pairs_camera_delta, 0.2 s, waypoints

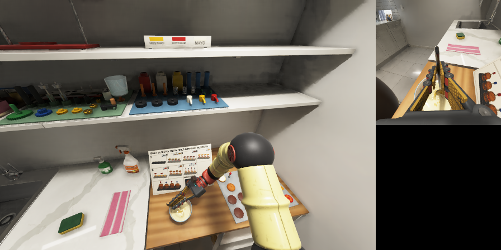R -71 428 674, -80 59 -11, -47 -50 73, 9. Base. Camera 865, 0 -82 -57

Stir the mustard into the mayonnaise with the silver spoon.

position x=-21 y=+4 z=-6 rotation rx=+0.2 ry=+0.3 rz=+0.3 grip=-9 | base forward=+0 left=+0 turn_left=+0.0
